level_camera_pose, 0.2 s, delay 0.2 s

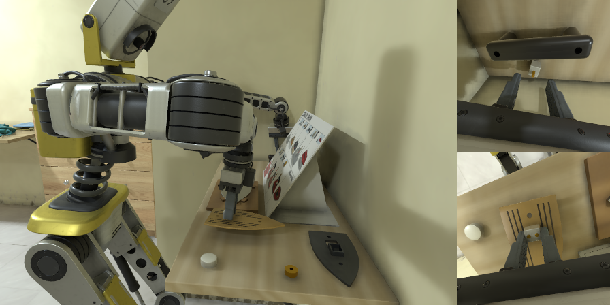R 10 303 620, -10 99 2, 22 0 98, 23. L 253 291 1223, 17 96 23, -93 8 36, 42. Base. Camera 363, 0 24 97, 100 -2 0
R502576405490599502522500598023 L563573556517596523407508536042 B500500500

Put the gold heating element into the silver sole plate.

R504555422492599506563500578000
